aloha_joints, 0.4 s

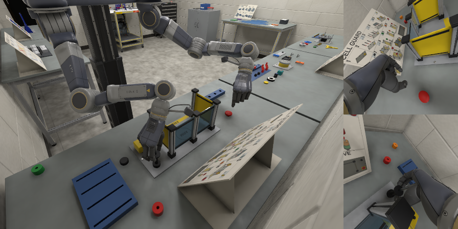R joints 2 46 -52 66 -1 -109 103, 550 -114 83, 0 0 -100, 39 -92 0, 32, tips 14 22 124, 24 69 126, 5 69 126, -10 43 56, -22 42 51. L joints 50 60 -55 55 80 -82 -67, 576 334 134, 0 0 -100, -50 86 0, 17, tips 15 -25 124, 15 -69 125, 6 -44 74, -10 -40 66, -21 -39 60. Torso joints 631. Base. Camera 875 -306 568, -60 50 -63, 64 77 0
[0.865, 1.054, -0.961, 0.951, 1.395, -1.432, -1.177, 0.18, 0.015, -0.025, 0.124, 0.015, -0.069, 0.125, 0.006, -0.044, 0.074, -0.010, -0.040, 0.066, -0.021, -0.039, 0.060, 0.031, 0.809, -0.904, 1.159, -0.021, -1.907, 1.804, 0.33, 0.014, 0.022, 0.124, 0.024, 0.069, 0.126, 0.005, 0.069, 0.126, -0.010, 0.043, 0.056, -0.022, 0.042, 0.051, 0.631, 0.000, 0.000, 0.000]

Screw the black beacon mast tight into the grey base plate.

[0.866, 1.053, -0.961, 0.952, 1.395, -1.432, -1.178, 0.17, 0.015, -0.025, 0.124, 0.016, -0.069, 0.125, 0.006, -0.044, 0.074, -0.010, -0.040, 0.066, -0.021, -0.039, 0.060, 0.365, 0.704, -1.140, 1.473, 0.031, -1.569, 1.236, 0.45, 0.015, 0.017, 0.124, 0.023, 0.076, 0.126, 0.006, 0.076, 0.126, -0.010, 0.041, 0.060, -0.021, 0.039, 0.054, 0.632, 0.000, 0.000, 0.000]
